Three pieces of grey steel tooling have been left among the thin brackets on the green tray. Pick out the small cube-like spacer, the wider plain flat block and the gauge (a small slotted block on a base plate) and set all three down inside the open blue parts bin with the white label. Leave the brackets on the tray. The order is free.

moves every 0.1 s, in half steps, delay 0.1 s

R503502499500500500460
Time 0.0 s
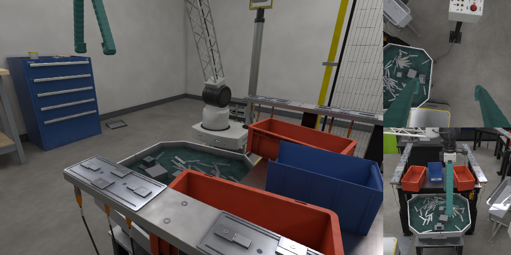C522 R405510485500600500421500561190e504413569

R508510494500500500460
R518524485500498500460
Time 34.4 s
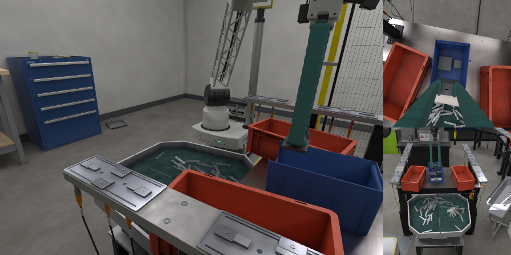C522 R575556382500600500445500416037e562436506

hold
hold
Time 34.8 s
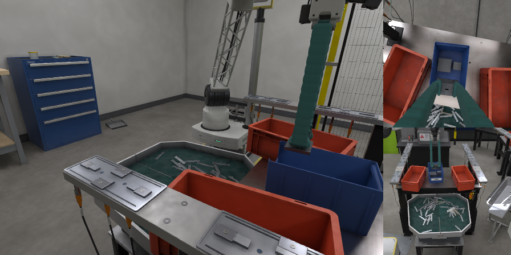C522 R575556382500600499445500416037e562436506

R503576492
R500594494
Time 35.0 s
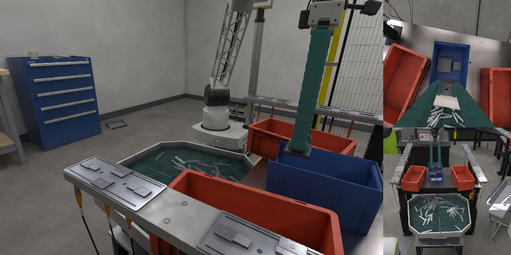C522 R575562381500600500445500416037e562437504

R499604496
R498600499
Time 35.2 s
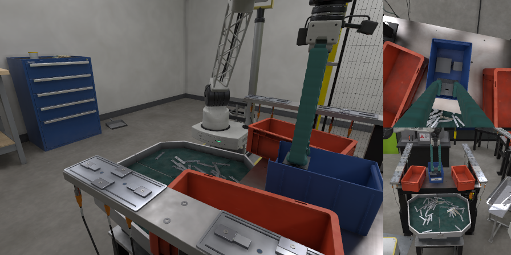C522 R575573380500600500445500416037e562439502

R499580502
R501560503
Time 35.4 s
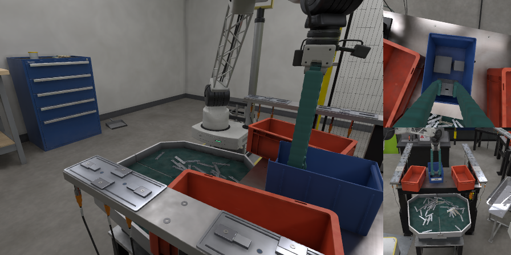C522 R575584381500600500445500416037e563441500

R502540501
R503528499
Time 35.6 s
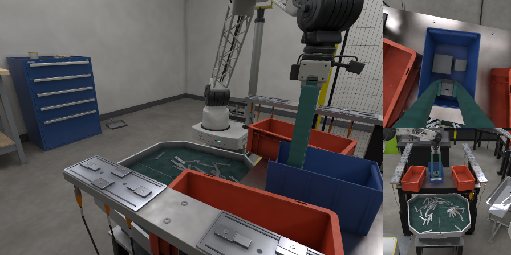C522 R575589381500600499445500416037e563442498

R503512499
hold
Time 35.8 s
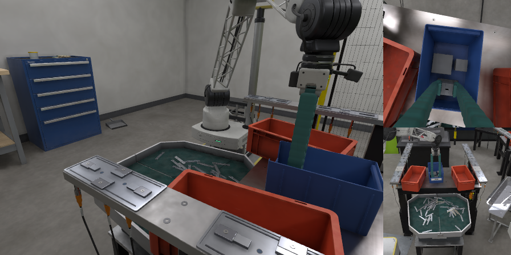C522 R575592381500600500445500416037e563442498

hold
R503498499
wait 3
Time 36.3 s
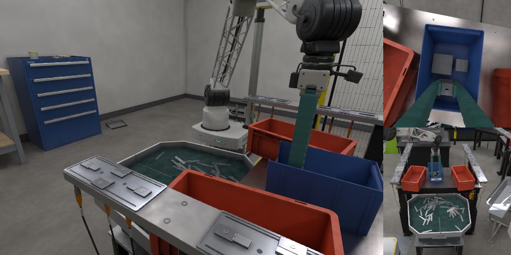C522 R575592381500600500445500416037e563442498

R500504500500500500518
hold
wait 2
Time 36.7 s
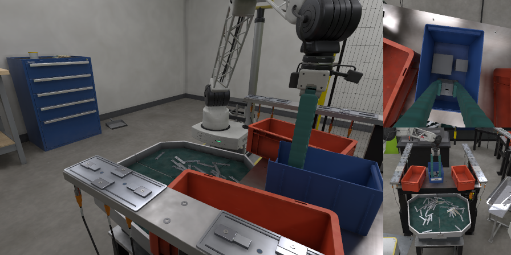C522 R575592381500600500445500416041e563442498

R501502498
hold
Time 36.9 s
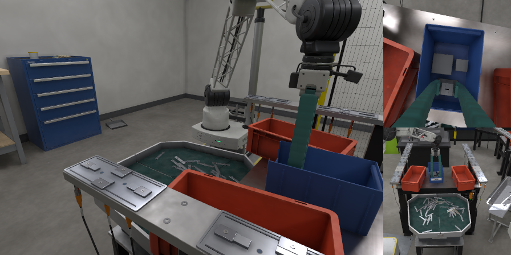C522 R575592381500600500445500416055e563442498

hold
R500492500
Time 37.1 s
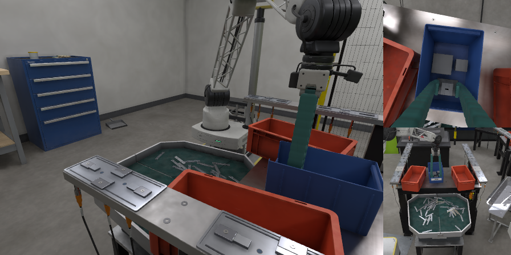C522 R575592381500600500445500416056e563442498

R500474500
R500444500
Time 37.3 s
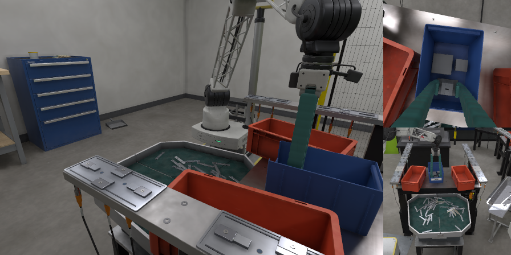C522 R575590381500600500445500416056e563441499

R500418500
R498398499
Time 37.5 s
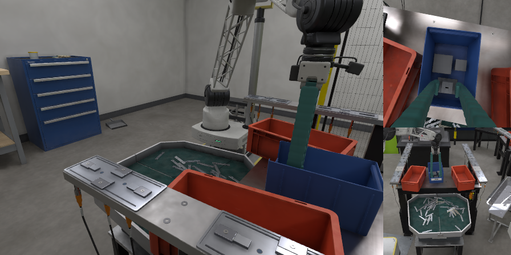C522 R574583381500600499445500416056e562439501

R499392497502500501540
R502390501502500501540
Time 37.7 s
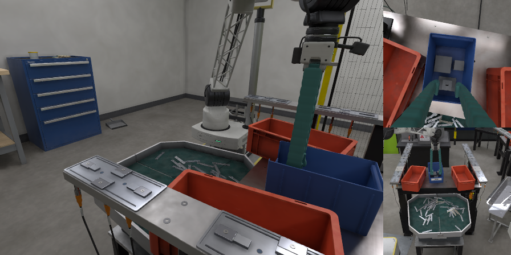C522 R574571381500600499445499416056e562437504

R506390508502500501540
R503394527502500501540
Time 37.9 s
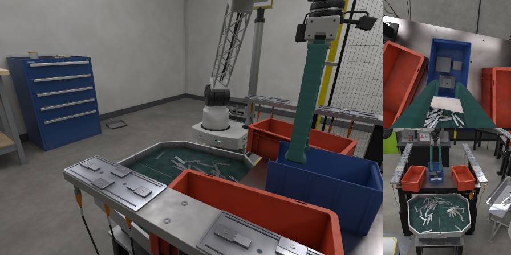C522 R574559381500600499445499416056e562435507

R497408544502500501540
R495436549502500501540
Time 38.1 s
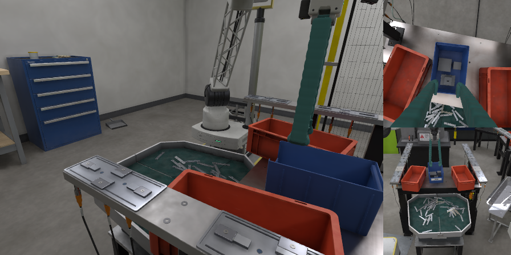C522 R574548385500600499445499416071e562432512

R497464544502500501540
R500490525502500501540
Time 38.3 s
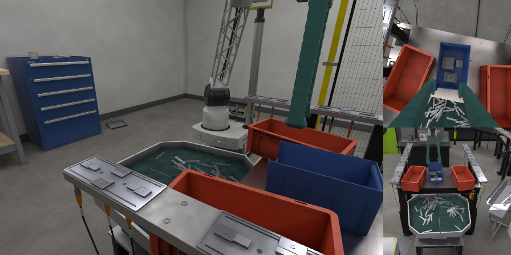C522 R573542390500600499445499416089e561428517

R501498509502500501540
R500504500502500501540
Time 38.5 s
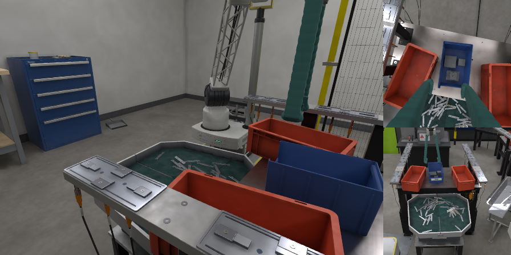C522 R573540393500600499445499416107e561428518

R501504498502500501540
R501502498502500501540
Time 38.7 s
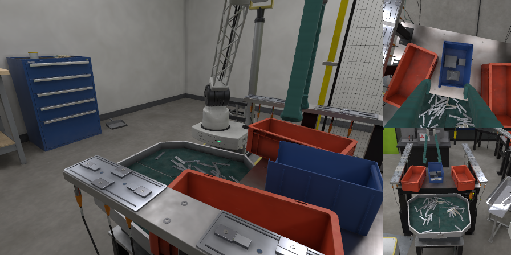C522 R573541393500600499445499416125e561428518

R503504499502500501540
R503504499500500500540
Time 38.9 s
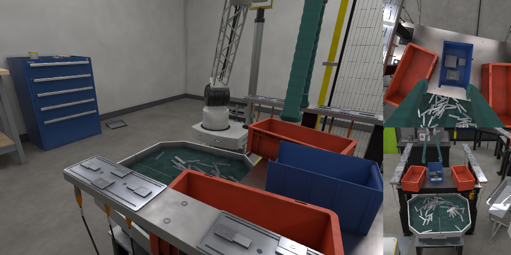C522 R573541392500600500445500416143e561428517

R501504498500500500540
R501502498500500500533
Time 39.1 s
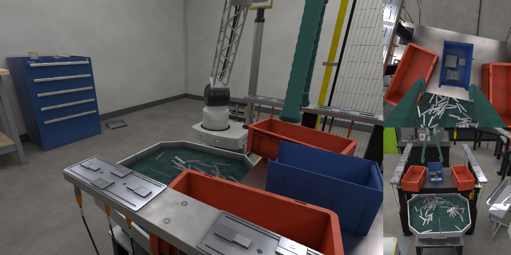C522 R573541393500600499445499416161e561428518

hold
hold
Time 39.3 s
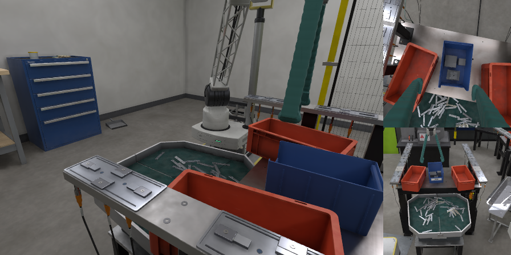C522 R573541392500600500445499416179e561428518

hold
hold
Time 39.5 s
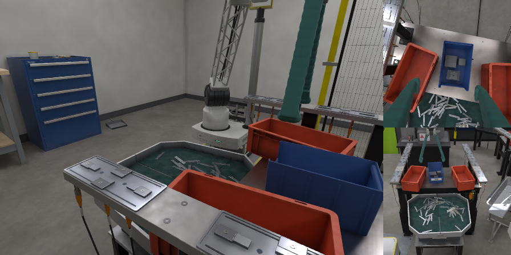C522 R573541392500600500445499416189e561428518

hold
hold
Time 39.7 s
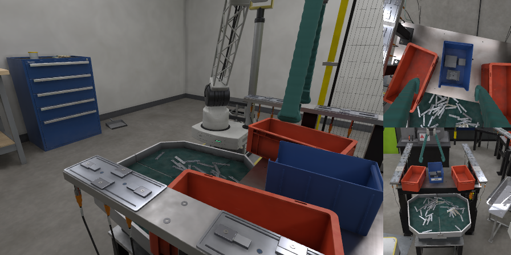C522 R573541392500600500445499416189e561428518

hold
hold
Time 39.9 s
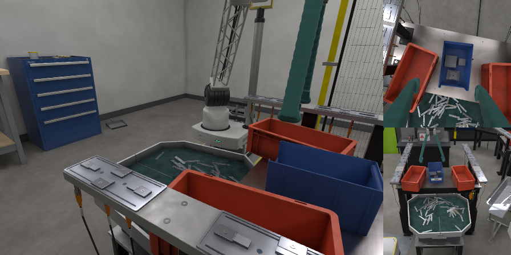C522 R573541392500600500445499416189e561428518

hold
hold
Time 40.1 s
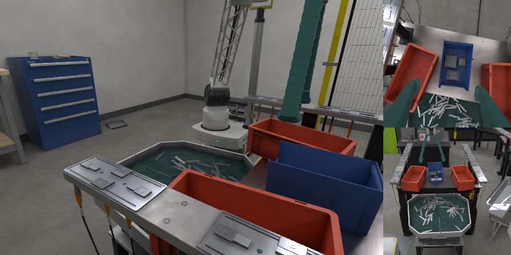C522 R573541392500600500445499416189e561428518

hold
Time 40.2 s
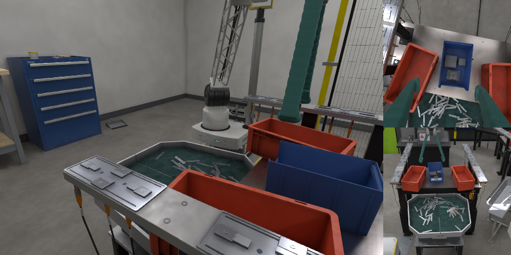C522 R573541392500600500445499416189e561428518

hold
hold
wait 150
done
